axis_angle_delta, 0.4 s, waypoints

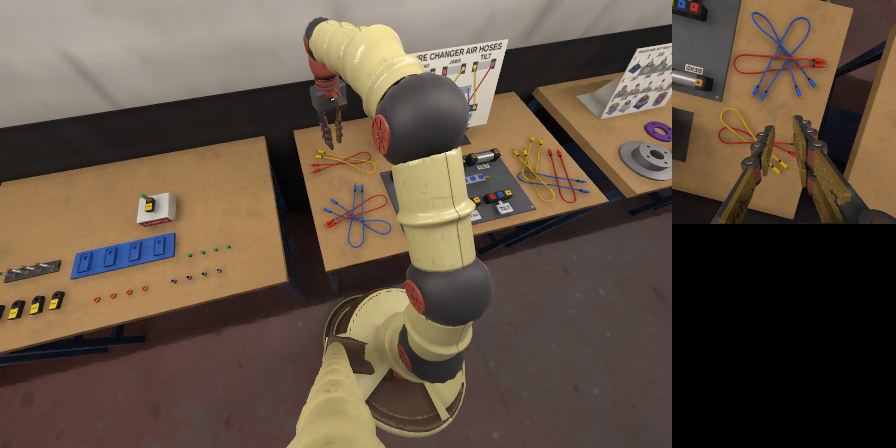R 609 320 288, -9 -12 -99, -65 76 -3, 25. Base. Camera 41 211 863, 41 7 -91, 18 -98 0

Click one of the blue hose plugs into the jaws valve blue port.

position: -0.8 -9.1 -3.4; rotation: 0.33 -0.62 -0.71 27.0
base: 0.0 0.0 0.0
